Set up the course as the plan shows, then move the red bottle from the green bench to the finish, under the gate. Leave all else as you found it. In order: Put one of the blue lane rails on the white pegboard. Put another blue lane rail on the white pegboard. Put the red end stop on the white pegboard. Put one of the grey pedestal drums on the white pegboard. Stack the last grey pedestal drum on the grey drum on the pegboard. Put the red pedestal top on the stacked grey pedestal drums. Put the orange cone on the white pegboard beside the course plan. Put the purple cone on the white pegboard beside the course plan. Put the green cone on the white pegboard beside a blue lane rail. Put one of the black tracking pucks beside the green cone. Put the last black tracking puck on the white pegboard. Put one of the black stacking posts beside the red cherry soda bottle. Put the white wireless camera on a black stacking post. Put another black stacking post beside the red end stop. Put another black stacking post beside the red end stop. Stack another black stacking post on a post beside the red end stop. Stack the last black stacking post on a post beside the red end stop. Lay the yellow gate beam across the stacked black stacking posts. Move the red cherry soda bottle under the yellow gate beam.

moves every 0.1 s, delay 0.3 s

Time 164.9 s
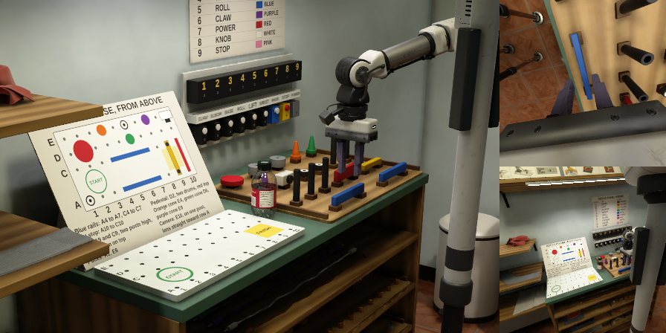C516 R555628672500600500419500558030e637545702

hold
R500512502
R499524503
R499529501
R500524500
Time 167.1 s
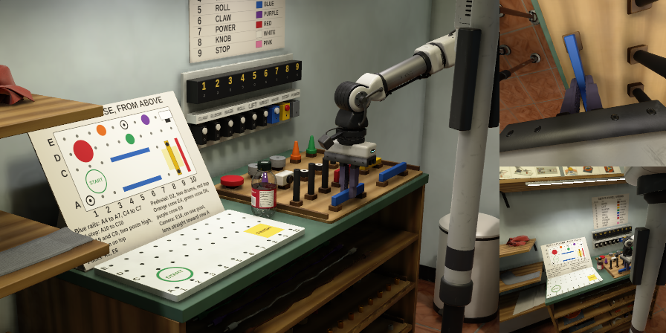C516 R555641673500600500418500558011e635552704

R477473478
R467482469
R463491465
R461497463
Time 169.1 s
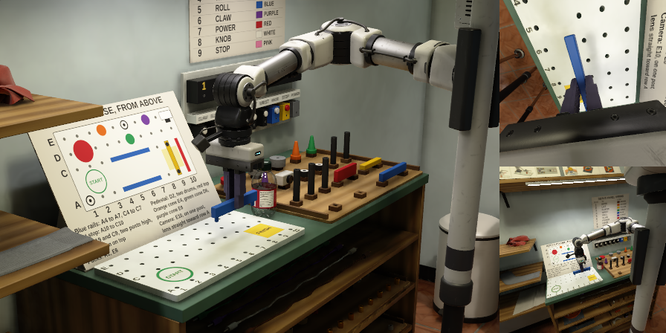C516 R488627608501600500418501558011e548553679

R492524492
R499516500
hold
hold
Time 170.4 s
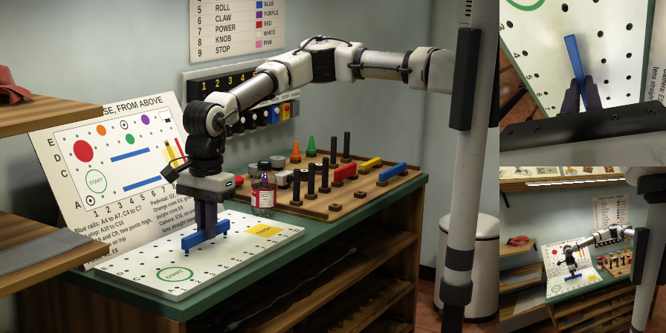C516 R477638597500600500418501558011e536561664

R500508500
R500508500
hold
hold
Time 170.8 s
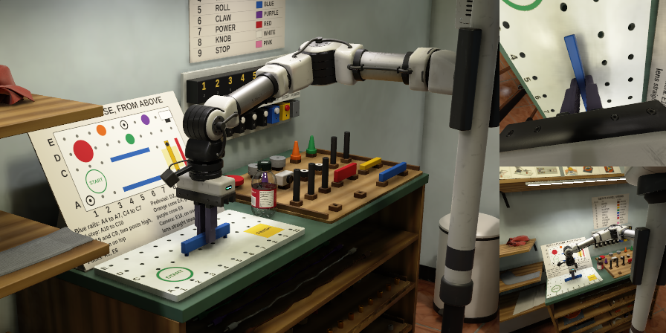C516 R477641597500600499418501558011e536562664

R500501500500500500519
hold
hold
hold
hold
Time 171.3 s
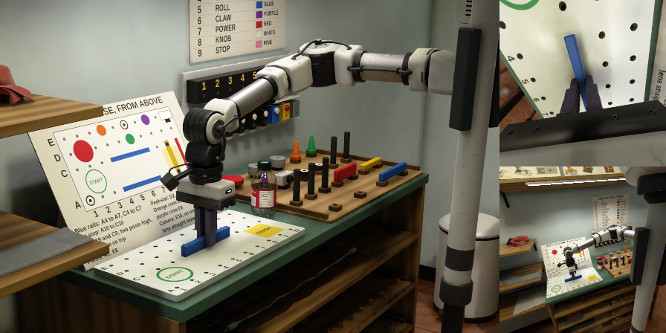C516 R477642597500600499418501558011e536563663

R500490500
R501476501
R510467509
R524470520
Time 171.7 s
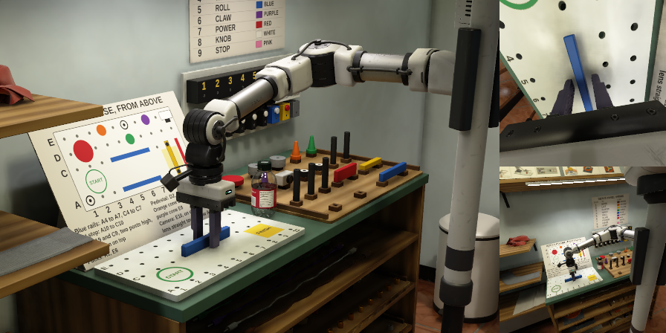C516 R477642597500600500418501558030e536563663

R535478529e527487535
R541488533
R543494534
R544496534
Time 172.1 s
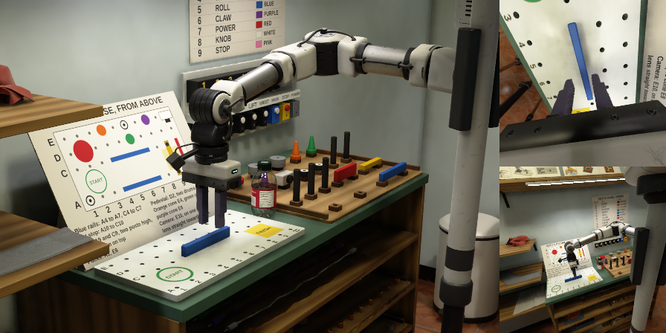C516 R481631601500600500418500558030e540557669

R545497534
R544497535
R544497535
R543497535
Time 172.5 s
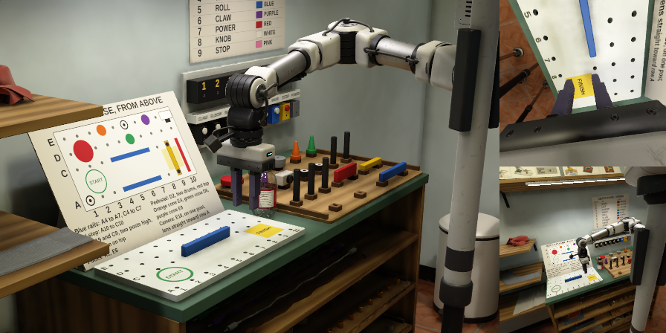C516 R498628615500600500418500558030e554553685

R542497536
R541497537
R541497538500500500500
R540497538
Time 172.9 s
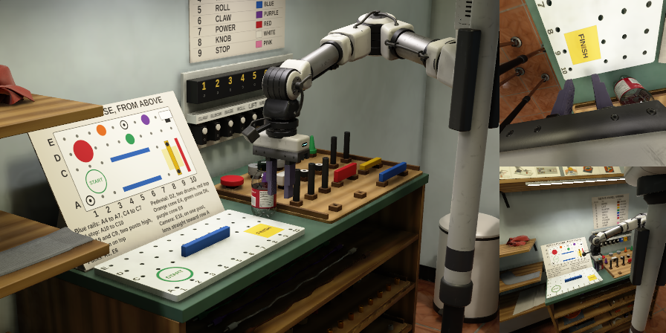C516 R516626629500600500418500558030e574549697

R539497539
R538497540
R537497541
R536497541
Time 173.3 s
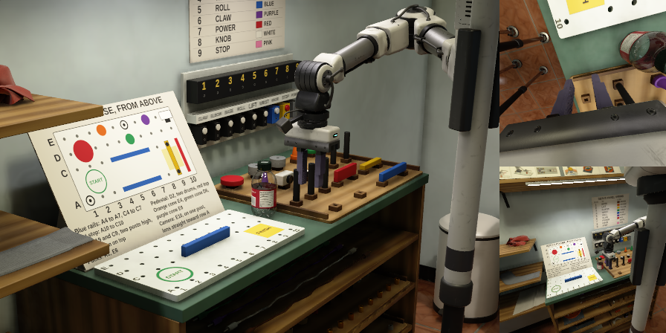C516 R532625645500600500418500558030e598547705

R536497542e564499491
R535497543
R534497544500500500500
R533497545
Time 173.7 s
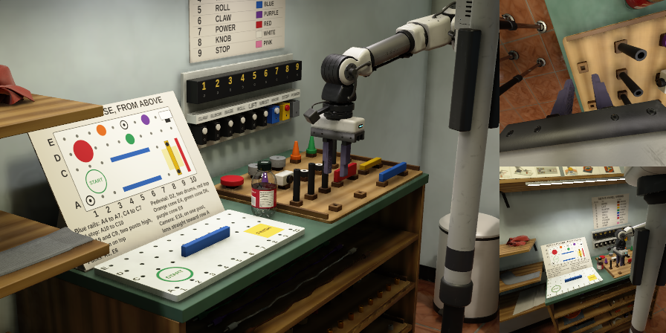C516 R548624662500600500418500558030e625544705

R532497545
R531497545
R531497546
R531497546501500500500
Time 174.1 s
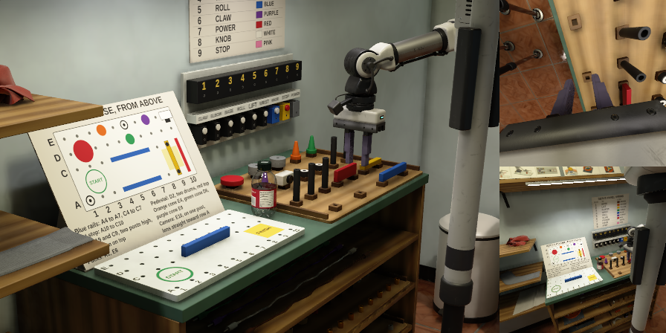C516 R562623680500600499418500558030e649544698

R531497546
R531498546
R530504544
R529512541
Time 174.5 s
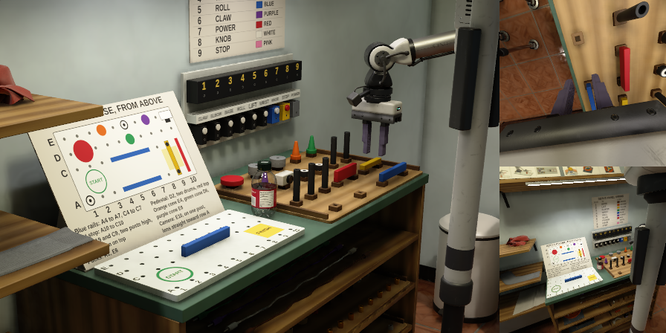C516 R574621699500600499418500558030e663544690

R521519530
R511523516
R503519505
R500510501
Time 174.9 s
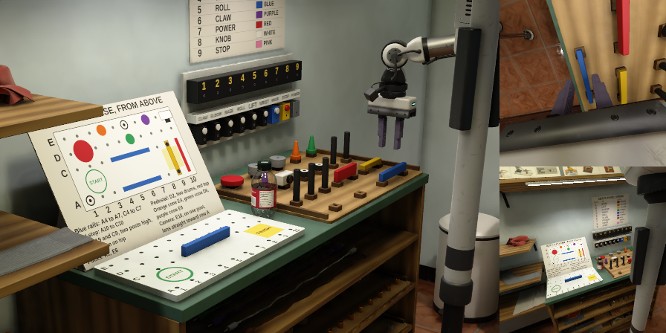C516 R587623717500600499418500558030e670546685

hold
hold
R500502500
R500512500
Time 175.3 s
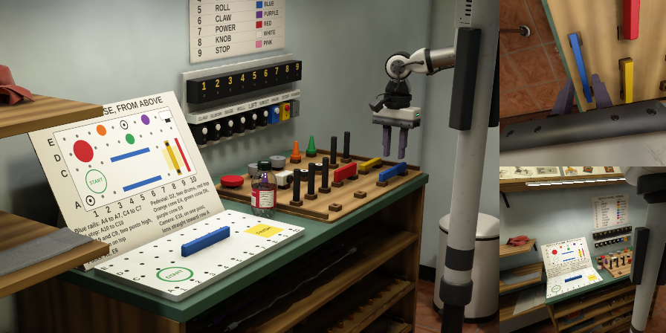C516 R590630721500600500418500558030e671550686

R500523500
R500527500
R500524501
R500514500
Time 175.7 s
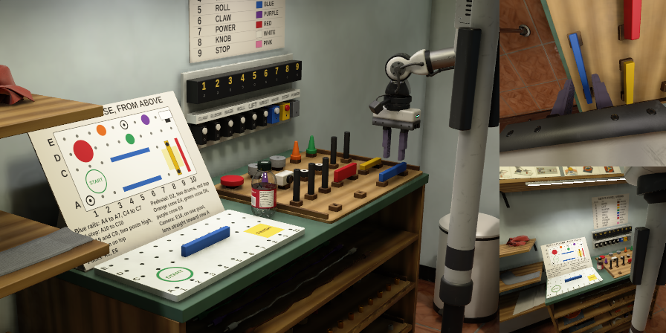C516 R590632721500600500418500558030e670551686

hold
hold
hold
R500500500500500500470
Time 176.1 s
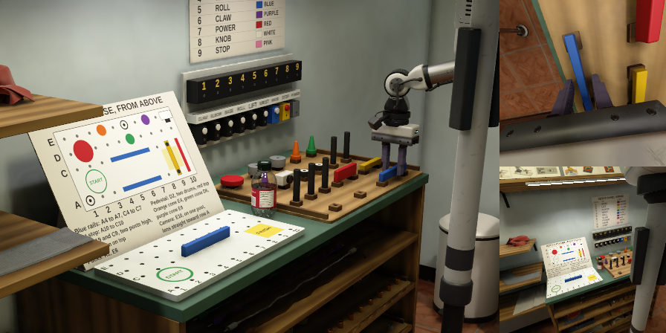C516 R590641721500600500418500558030e670556687

hold
hold
hold
hold
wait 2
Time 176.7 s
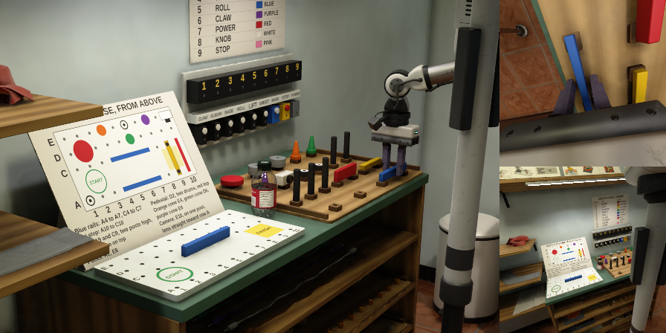C516 R590641721500600500418500558019e670555687

hold
R500489500
R498477497
R490470486
R481473474e495487502
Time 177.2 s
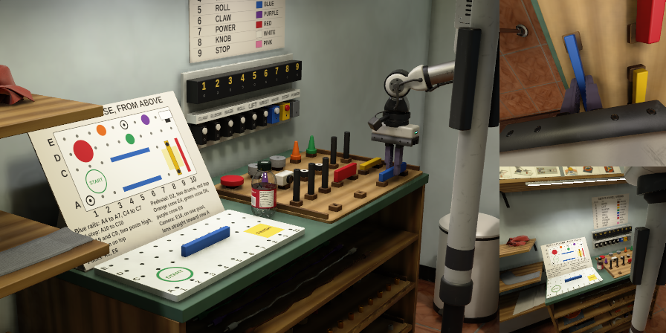C516 R590641721500600500418500558011e670555687

R473482463e489492507
R469491458e485496511
R468497455
R468498455
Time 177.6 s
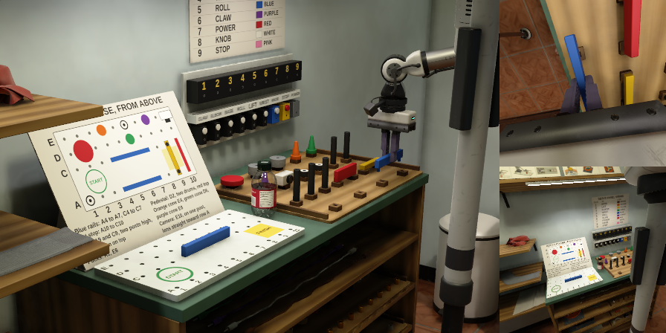C516 R584630714500600500418500558011e669550687

R467499455
R467499455
R467499455
R468498455
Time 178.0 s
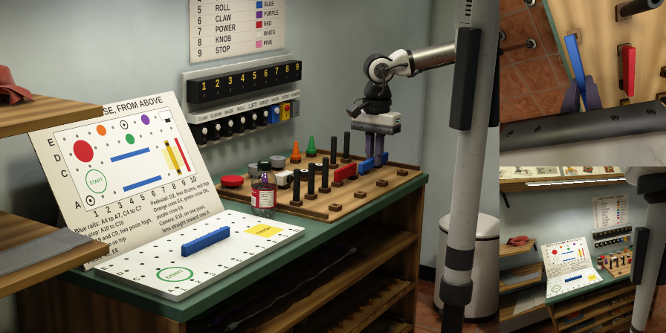C516 R571628696500600500418500558011e661548692

R468499455
R468499455
R467499455
R467499455
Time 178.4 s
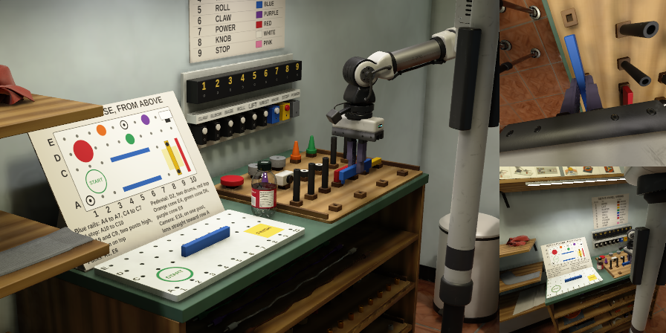C516 R558628677500600501418500558011e646548700

R468499455
R468499456
R468499456e436508497
R468499456499500500500
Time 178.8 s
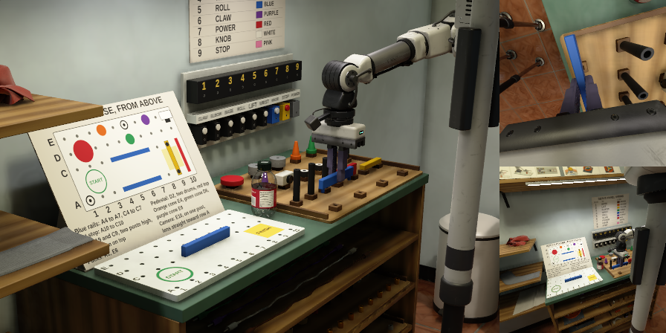C516 R545628658500600501418500558011e623550706

R468499455
R467499455500500500500
R467499455
R468499456
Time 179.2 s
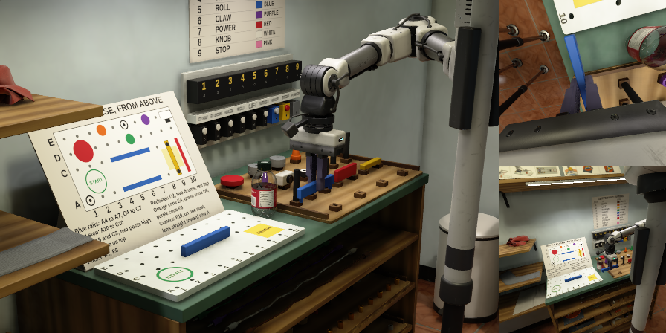C516 R532627640500600500418500558011e597552705

R468499456
R468499456
R467499455500500500500
R467499456
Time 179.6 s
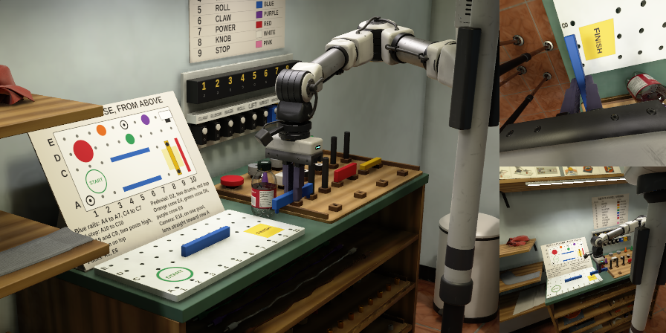C516 R519627621500600500418500558011e572554697

R468500456
R468502456
R470509459
R474518464
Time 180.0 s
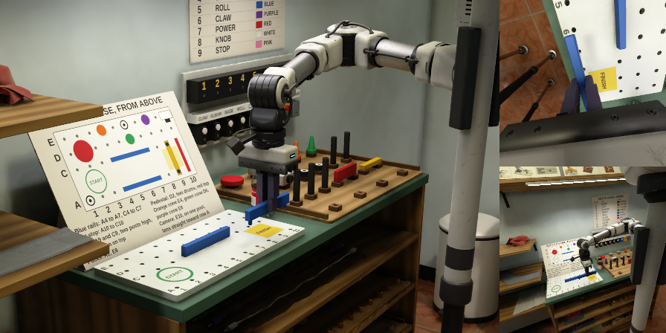C516 R505626603501600500418500558011e552555683

R484524478
R493524491
R498516499
hold
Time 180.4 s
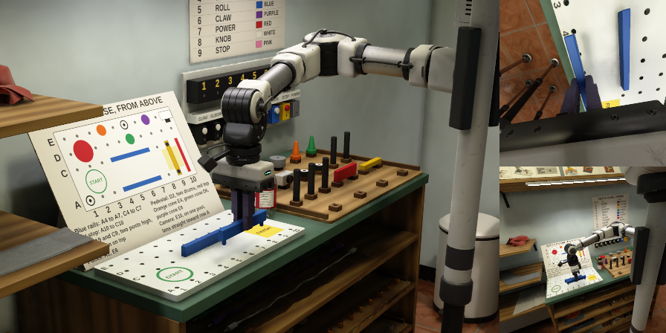C516 R494631586501600500418500558011e538558667

hold
hold
R500501501
R500503501
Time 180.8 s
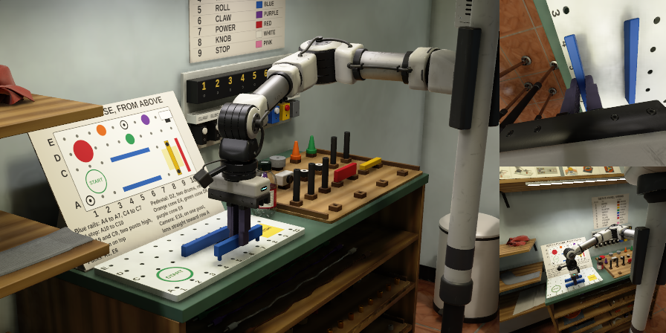C516 R493637585500600500418500558011e536562664

R500506500
R500506500
R500506500
R500506500
R500506500
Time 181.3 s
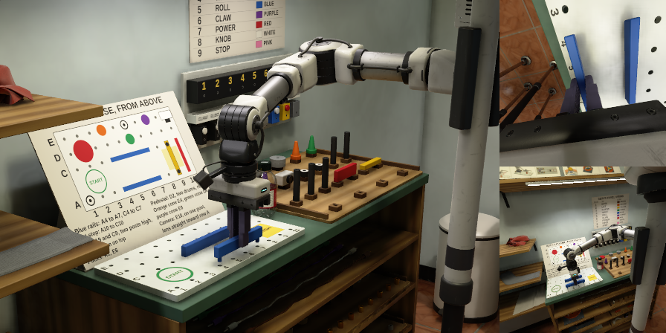C516 R493638586500600500418500558011e536562664

R500506500
R500506500
R500504500
hold
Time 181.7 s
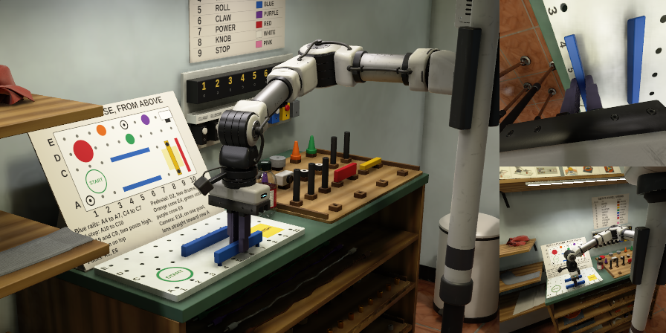C516 R493640586500600500418500558011e536564664

hold
R500501500500500500519
hold
hold
hold
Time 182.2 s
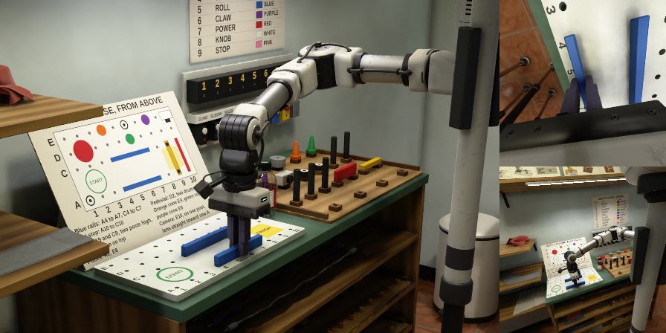C516 R493642586500600500418500558011e536565664

hold
hold
R500494501
R501479502
R505468507
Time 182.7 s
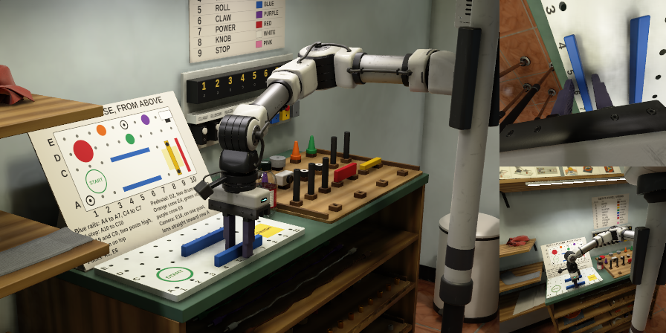C516 R493642586500600500418500558030e536565664

R515466520e516483523
R525473534e527486536
R532483542
R534490544
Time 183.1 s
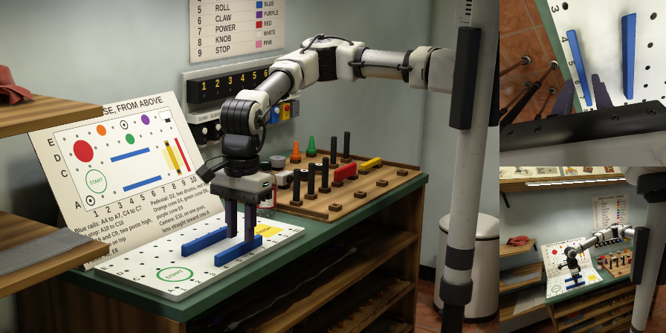C516 R495633588500600500418500558030e537561666

R534493544
R534494545
R534494546
R533494546
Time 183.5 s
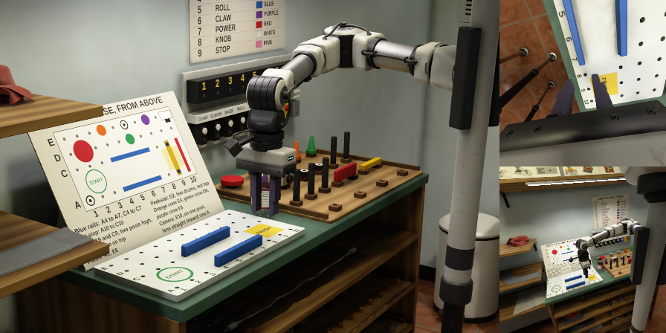C516 R507627605499600500418500558030e550556681

R532493546
R531494547
R530494548e563497522
R528494548
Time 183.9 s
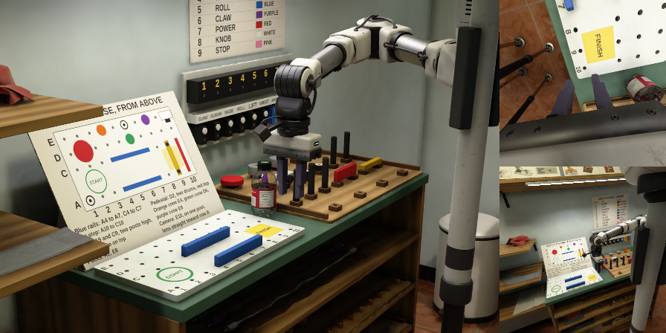C516 R521624624499600500418500558030e570552696

R527494549
R525493550
R524494551500500500500
R523494552
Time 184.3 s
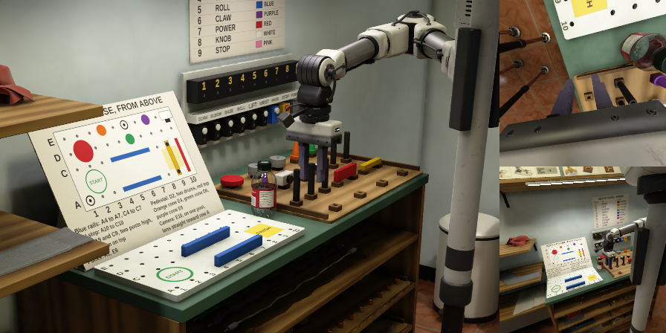C516 R532622643500600500418500558030e595551705

R521494553
R520494553
R518494553
R517494553
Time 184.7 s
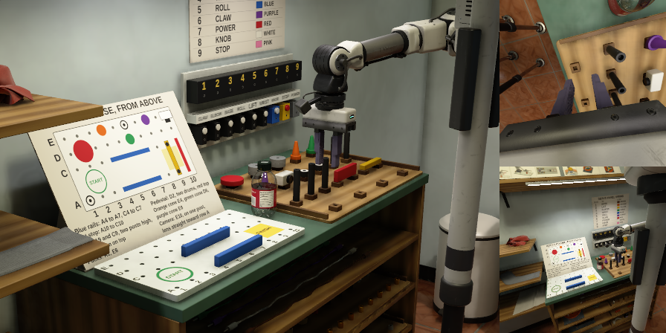C516 R542619665500600499418500558030e620549706

R517495554
R517497554
R517500554
R516508551
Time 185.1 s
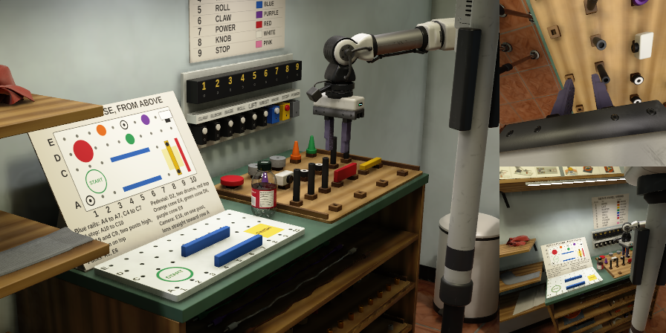C516 R549616687500600499418500558030e637548703

R514521545501500500500
R511530534
R506531518
R502525506
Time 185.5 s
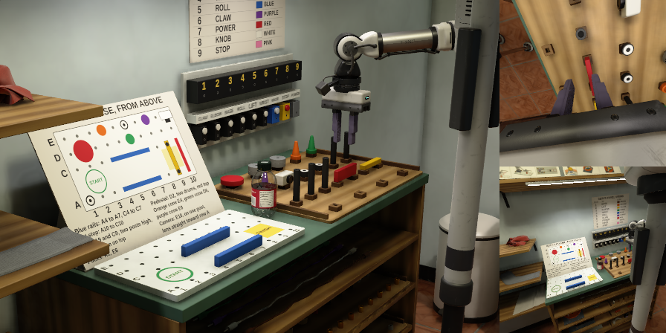C516 R556618708500600499418501558030e646550700

R499513501
hold
R500500500
Re500503500
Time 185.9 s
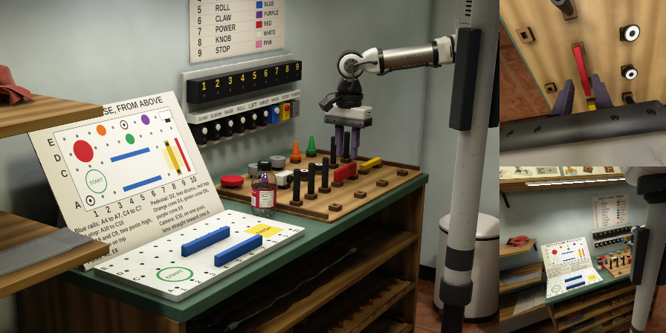C516 R558629715500600500418500558030e647556700

hold
hold
R499512500
R499524500
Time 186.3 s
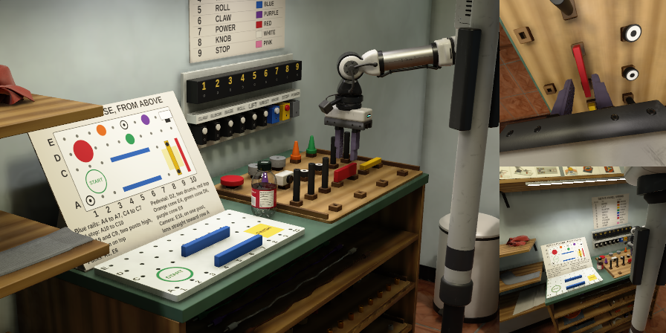C516 R558629715500600500418500558030e647557701

R499529499
R500524500
R500514500
R500505500
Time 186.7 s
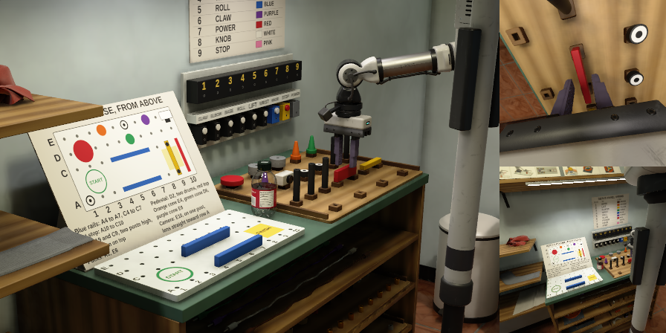C516 R558636715500600500418500558030e646559701

hold
hold
hold
R500500500500500500470
hold
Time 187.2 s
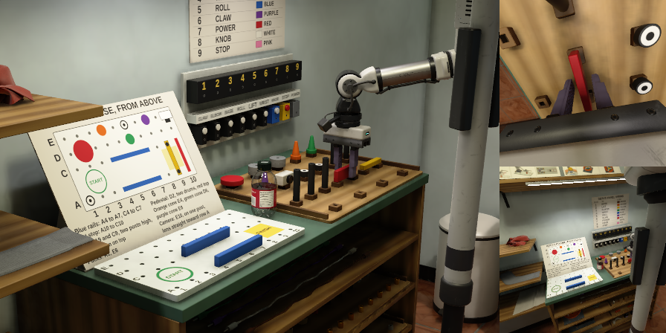C516 R558641715500600500418500558030e646563701

hold
hold
hold
hold
hold
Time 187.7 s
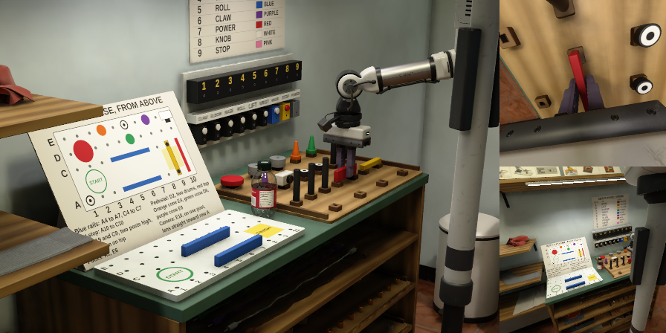C516 R558641715500600500418500558012e646563701

hold
R500488500
R500474499
R500460494500497500500
R500454487500494500500
R499456477500489500500
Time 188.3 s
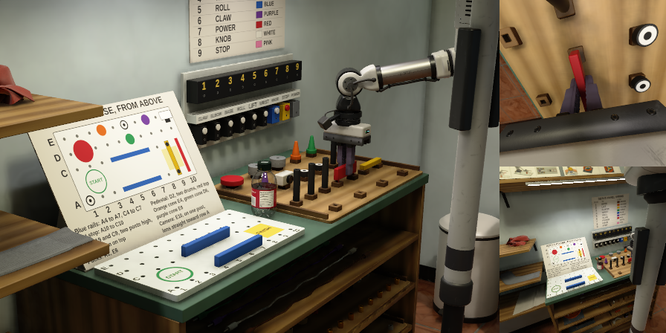C516 R558638715500600500418500558011e646562701

R499463468499485500500e503485497
R499473462499482500500
R498480460500481500500
R498487458500481500500
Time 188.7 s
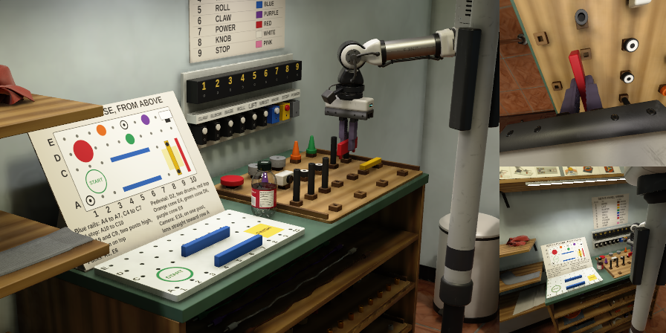C516 R558620708500600501412500548011e648552700

R498490457500481500500
R497493456499481500500
R495494456499481500500
R492496457499481500500
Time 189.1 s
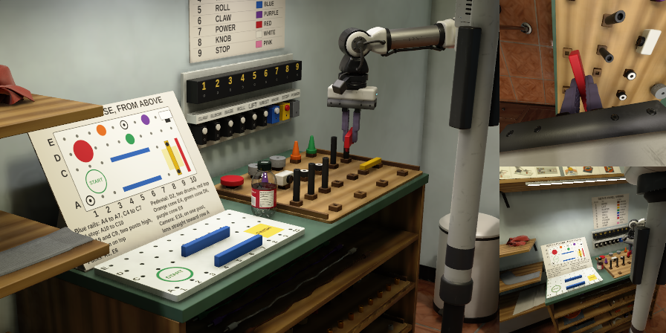C516 R557613691500600501403500523011e648548699

R489497457500481500500
R485499458500481500500
R481500460500482500500
R478502462499482500500
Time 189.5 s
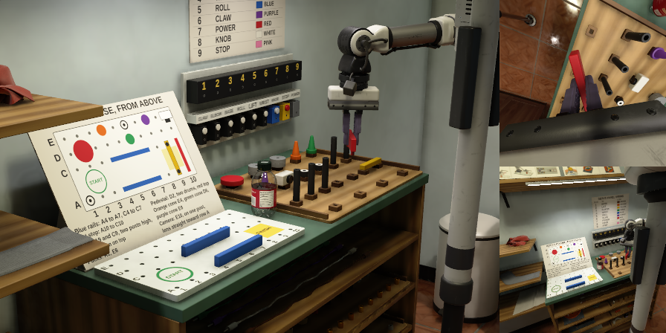C516 R555610674500600500400500496011e643547701

R475504464499481500500
R472505466500481500500
R469506469500481500500
R467508472500481500500
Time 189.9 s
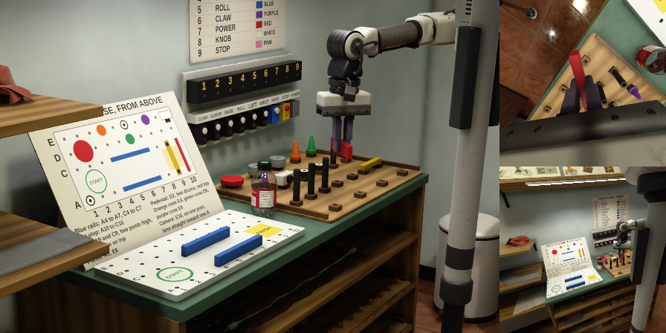C516 R547611657500600500404500470011e627546705

R465509474500481500500
R465510475500481500500
R465512476500481501500
R464516476500482501500
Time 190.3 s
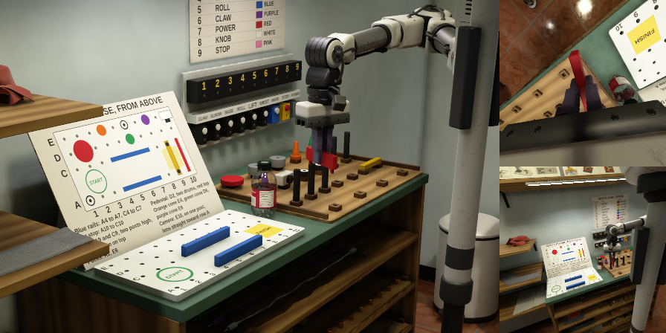C516 R535614645501600500416501446011e604547706

R464521476500483501500
R468531478500486500500
R475538482499491500500
R486537490499496501500
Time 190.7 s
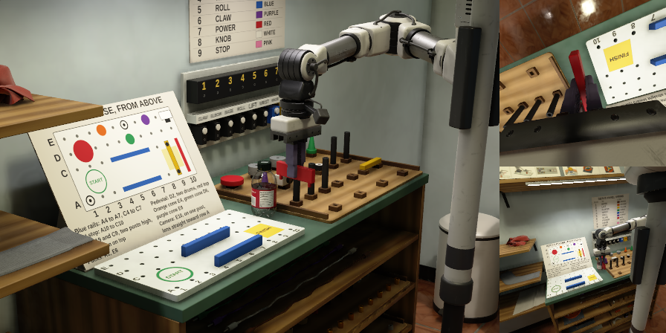C516 R520619634501600500433501426011e584550702

R495530496
R499517500500500501500
hold
R500500500
